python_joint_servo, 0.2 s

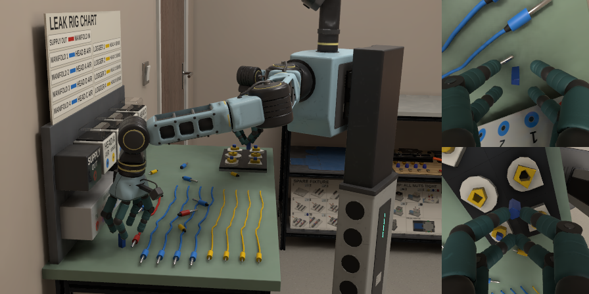R joints 74 25 -81 120 -102 99 84, 338 -22 92, 0 1 -100, -99 -14 -1, 9, tips 19 -13 131, 19 12 131, -19 5 130, -19 -5 130. L joints 92 119 -102 77 -82 74 43, 199 709 55, 14 -1 -99, 6 100 0, 32, tips 19 25 131, 19 -24 132, -19 -24 131, -19 24 131. Torso joints 711. Base. Camera -611 1530 542, 54 -80 -25, -82 -57 2
right.servo_j([1.284, 0.441, -1.409, 2.093, -1.785, 1.720, 1.474])
right.gripper.move(0.009)
right.move_thumb(0.019, -0.013, 0.131)
right.move_index(0.019, 0.012, 0.131)
right.move_middle(-0.019, 0.005, 0.130)
right.move_ring(-0.019, -0.005, 0.130)
left.servo_j([1.599, 2.070, -1.784, 1.342, -1.436, 1.289, 0.755])
left.gripper.move(0.032)
left.move_thumb(0.019, 0.025, 0.131)
left.move_index(0.019, -0.024, 0.132)
left.move_middle(-0.019, -0.024, 0.131)
left.move_ring(-0.019, 0.024, 0.131)
torso.move(0.711)
base.move(0.000, 0.000, 0.000)

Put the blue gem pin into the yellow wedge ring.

right.servo_j([1.259, 0.545, -1.410, 2.156, -1.794, 1.708, 1.799])
right.gripper.move(0.000)
right.move_thumb(0.019, 0.000, 0.124)
right.move_index(0.019, -0.008, 0.121)
right.move_middle(-0.019, -0.012, 0.119)
right.move_ring(-0.019, 0.012, 0.119)
left.servo_j([1.598, 2.071, -1.782, 1.343, -1.437, 1.290, 0.756])
left.gripper.move(0.033)
left.move_thumb(0.019, 0.024, 0.131)
